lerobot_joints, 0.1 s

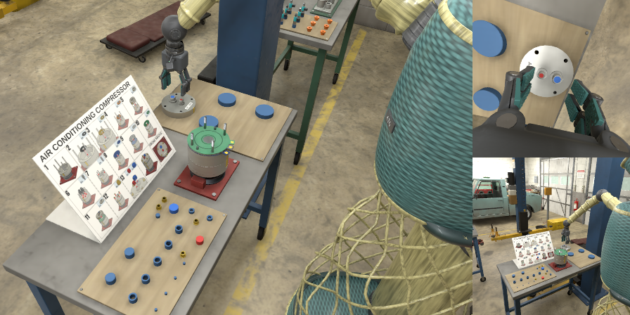R joints 116 43 18 84 125 42 -55, 779 -528 96, 1 0 -100, 93 -38 1, 68. Torso joints 829. Camera 567 762 991, -2 -72 -69, -100 -4 7
{"j1.pos": 115.6, "j2.pos": 43.3, "j3.pos": 17.7, "j4.pos": 83.7, "j5.pos": 124.9, "j6.pos": 42.3, "j7.pos": -55.1, "grip.pos": 61, "t1.pos": 828.7}

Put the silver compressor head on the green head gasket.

{"j1.pos": 115.3, "j2.pos": 43.3, "j3.pos": 17.8, "j4.pos": 83.7, "j5.pos": 124.8, "j6.pos": 42.1, "j7.pos": -55.0, "grip.pos": 61, "t1.pos": 828.6}
